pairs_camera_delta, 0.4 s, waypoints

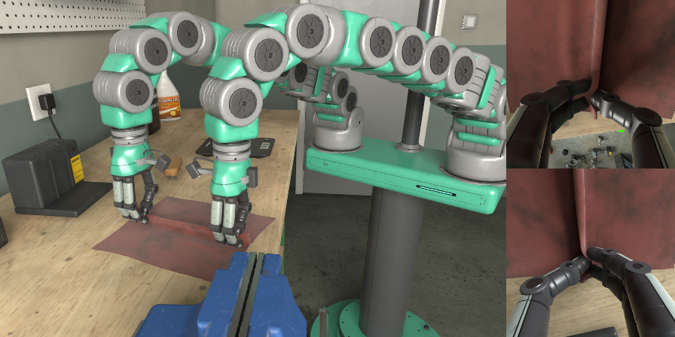R -219 89 721, 2 94 35, -40 33 -86, 0, tips 0 -10 146, 12 3 147, -12 3 147. L -32 119 643, 1 94 35, 41 -32 85, 0, tips 0 7 143, 12 -8 145, -12 -8 144. Camera 359, -2 -93 -36

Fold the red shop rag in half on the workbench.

R: position x=-3 y=-36 z=-15 rotation rx=-4.5 ry=-1.2 rz=+3.2 grip=+1 thumb thumb_x=+0 thumb_y=+13 thumb_z=-6 index index_x=+0 index_y=-10 index_z=-5 middle middle_x=+0 middle_y=-10 middle_z=-5 | L: position x=-2 y=-37 z=-16 rotation rx=-3.7 ry=-1.6 rz=+2.9 thumb thumb_x=+0 thumb_y=-5 thumb_z=-2 index index_x=+0 index_y=+5 index_z=-2 middle middle_x=+0 middle_y=+4 middle_z=-1
